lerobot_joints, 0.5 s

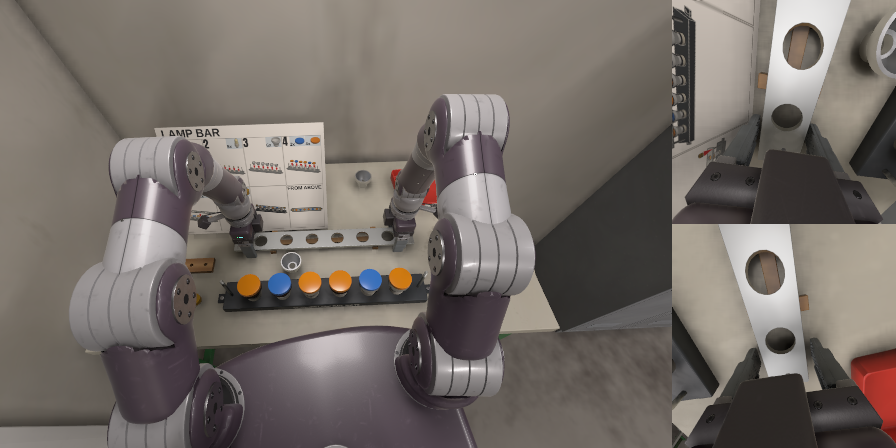R joints 12 31 28 100 0 20 -93, 416 -265 19, 0 0 -100, 99 -14 0, 72. L joints -7 38 27 87 0 29 -92, 473 140 15, -1 0 -100, -99 14 1, 66. Torso joints 727. Base. Camera 13 -14 741, 55 -10 -83, -19 -98 0
{"right_j1.pos": 12.0, "right_j2.pos": 31.3, "right_j3.pos": 28.5, "right_j4.pos": 100.4, "right_j5.pos": -0.5, "right_j6.pos": 19.6, "right_j7.pos": -93.4, "right_grip.pos": 76, "left_j1.pos": -6.7, "left_j2.pos": 38.4, "left_j3.pos": 26.5, "left_j4.pos": 86.9, "left_j5.pos": 0.4, "left_j6.pos": 28.5, "left_j7.pos": -91.7, "left_grip.pos": 70, "t1.pos": 727.5, "forward.pos": 0.0, "left.pos": 0.0, "turn_left.pos": 0.0}

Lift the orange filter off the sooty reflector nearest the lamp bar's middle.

{"right_j1.pos": 11.7, "right_j2.pos": 23.5, "right_j3.pos": 27.0, "right_j4.pos": 105.6, "right_j5.pos": -0.3, "right_j6.pos": 23.5, "right_j7.pos": -93.4, "right_grip.pos": 76, "left_j1.pos": -8.3, "left_j2.pos": 32.7, "left_j3.pos": 26.2, "left_j4.pos": 90.8, "left_j5.pos": 0.6, "left_j6.pos": 30.6, "left_j7.pos": -90.2, "left_grip.pos": 70, "t1.pos": 727.6, "forward.pos": 0.1, "left.pos": 0.0, "turn_left.pos": 0.0}
